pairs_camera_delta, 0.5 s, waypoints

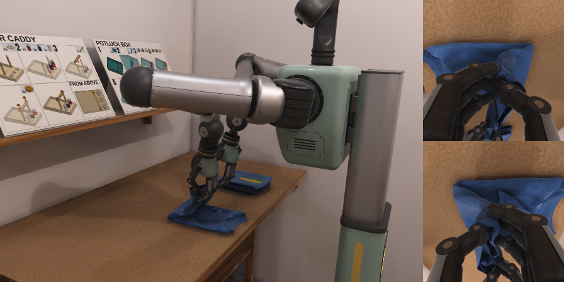R 19 146 1359, -29 93 20, 84 35 -42, 0, tips 0 -7 143, 23 2 144, 0 11 147, -23 2 144. L -37 172 1255, -16 89 43, -87 -33 37, 0, tips 0 6 142, 23 -4 144, 0 -11 147, -23 -4 144. Base. Camera 1363, 4 -97 -22

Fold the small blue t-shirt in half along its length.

R: position x=+34 y=+41 z=-9 rotation rx=+1.3 ry=+0.2 rz=+0.6 thumb thumb_x=+0 thumb_y=+9 thumb_z=-4 index index_x=+0 index_y=-1 index_z=+0 middle middle_x=+0 middle_y=-11 middle_z=-4 ring ring_x=+0 ring_y=+0 ring_z=+0 | L: position x=+33 y=+41 z=-10 rotation rx=-0.5 ry=-0.7 rz=+1.7 thumb thumb_x=+0 thumb_y=-6 thumb_z=-3 index index_x=+0 index_y=-1 index_z=+0 middle middle_x=+0 middle_y=+8 middle_z=-3 ring ring_x=+0 ring_y=+0 ring_z=-1 | base forward=+0 left=+0 turn_left=+0.0
